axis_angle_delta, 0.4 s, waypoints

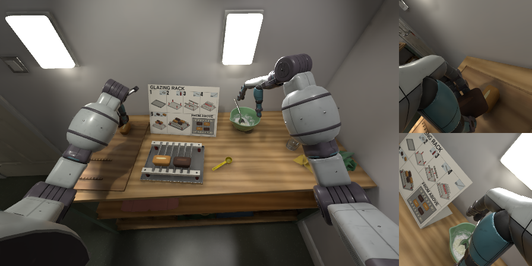R 741 -121 281, 0 0 -100, 82 57 0, 119, tips 21 -14 152, 30 130 154, 6 130 155. L 664 557 156, 0 1 -100, -34 -94 -1, 41, tips 21 -27 153, 34 -88 154, 9 -88 154. Base. Camera 109 14 726, 67 12 -73, 17 -99 0

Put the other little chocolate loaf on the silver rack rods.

right position: 0.0 0.0 0.0; rotation: -0.76 -0.64 -0.13 0.1; thumb: 0.0 0.0 0.0; index: 0.0 0.0 0.0; middle: 0.0 0.0 0.0
left position: -3.9 -11.0 -0.6; rotation: -0.03 0.02 -1.00 24.8; gripper: 2.6; thumb: 0.1 -0.7 -0.1; index: 0.0 0.3 -0.1; middle: 0.0 0.4 -0.1
base: 0.0 0.0 0.0
